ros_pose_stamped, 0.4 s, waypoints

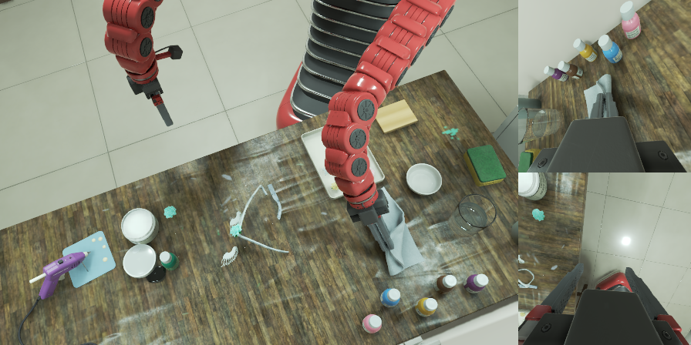R 692 -276 147, 0 0 -100, -64 -77 0, 80. L 775 340 50, 31 60 -74, 48 -77 -43, 4. Camera 1111 253 1021, -36 -24 -90, -42 91 -7
right_pose: {position: {x: 0.6919, y: -0.2762, z: 0.1466}, orientation: {x: -0.940, y: 0.342, z: 0.002, w: 0.002}}
right_gripper: {position: 0.0800}
left_pose: {position: {x: 0.7752, y: 0.3404, z: 0.0496}, orientation: {x: -0.912, y: -0.191, z: -0.227, w: 0.283}}
left_gripper: {position: 0.0040}

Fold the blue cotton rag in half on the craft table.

right_pose: {position: {x: 0.6919, y: -0.2763, z: 0.1466}, orientation: {x: -0.940, y: 0.342, z: 0.001, w: 0.002}}
left_pose: {position: {x: 0.7717, y: 0.3745, z: 0.0679}, orientation: {x: -0.918, y: -0.292, z: -0.230, w: 0.141}}
left_gripper: {position: 0.0031}
